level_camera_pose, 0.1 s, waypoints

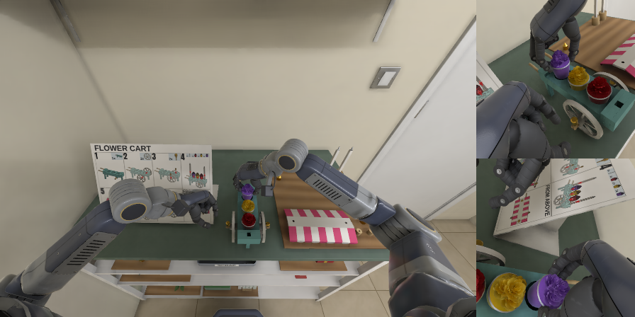R 33 478 373, 4 100 9, -90 0 43, 38, tips 15 19 124, 24 72 125, 6 71 125, -10 43 56, -22 42 51. L -81 469 256, 36 91 -18, -43 0 -90, 14, tips 15 -26 124, 15 -68 126, 7 -44 74, -10 -40 66, -22 -40 59. Base. Head 0 41. Camera 606, 0 66 75, 100 0 0
R508619343504600509410500543038t500500500i500500500m500500500r500500500l500500500 L480617314536591482457500410014t500500500i500500500m500500500r500500500l500500500 B500500500 E500500

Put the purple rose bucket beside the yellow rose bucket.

R508621343504600508410500544023t501512498i500494499m500495499l501499501 L480617314536592483457500410015m499500500r500499500 E501501
